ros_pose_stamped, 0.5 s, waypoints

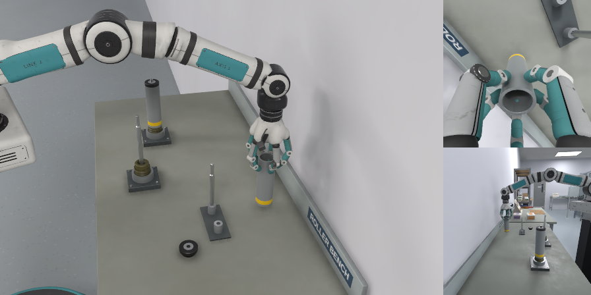R 725 -299 162, 0 0 -100, 25 97 0, 43, tips 0 -29 146, 28 -8 146, 17 24 146, -18 24 146, -27 -9 145. Base. Camera 60 -1098 883, 45 71 -54, 85 -53 2
pose: {position: {x: 0.7248, y: -0.2991, z: 0.1620}, orientation: {x: 0.124, y: 0.992, z: 0.000, w: 0.002}}
gripper: {position: 0.0425}
thumb: {thumb_x: 0.0000, thumb_y: -0.0286, thumb_z: 0.1461}
index: {index_x: 0.0277, index_y: -0.0078, index_z: 0.1457}
middle: {middle_x: 0.0171, middle_y: 0.0239, middle_z: 0.1459}
ring: {ring_x: -0.0181, ring_y: 0.0237, ring_z: 0.1459}
little: {little_x: -0.0272, little_y: -0.0089, little_z: 0.1454}
base: {forward: 0.0000, left: 0.0000, turn_left: 0.000}

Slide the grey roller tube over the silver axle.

pose: {position: {x: 0.6766, y: -0.2401, z: 0.2546}, orientation: {x: 0.124, y: 0.992, z: -0.001, w: 0.002}}
gripper: {position: 0.0280}
thumb: {thumb_x: 0.0000, thumb_y: -0.0013, thumb_z: 0.1306}
index: {index_x: -0.0075, index_y: 0.0029, index_z: 0.1223}
middle: {middle_x: -0.0052, middle_y: -0.0065, middle_z: 0.1216}
ring: {ring_x: 0.0047, ring_y: -0.0069, ring_z: 0.1216}
little: {little_x: 0.0073, little_y: 0.0019, little_z: 0.1222}
